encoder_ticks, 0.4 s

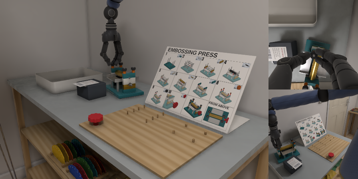R joints 72 8 -90 74 -83 -17 155, 783 112 162, 0 0 -100, 100 0 0, 13, tips 0 -20 176, 15 15 178, -15 17 178. Torso joints 947. Base. Camera 107 -975 389, 58 76 -29, 79 -61 0
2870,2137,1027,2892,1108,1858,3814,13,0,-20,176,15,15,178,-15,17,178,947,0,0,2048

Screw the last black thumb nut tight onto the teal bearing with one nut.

2917,2136,953,2907,1154,1920,3519,21,0,-23,177,15,20,178,-15,20,178,948,0,0,2048
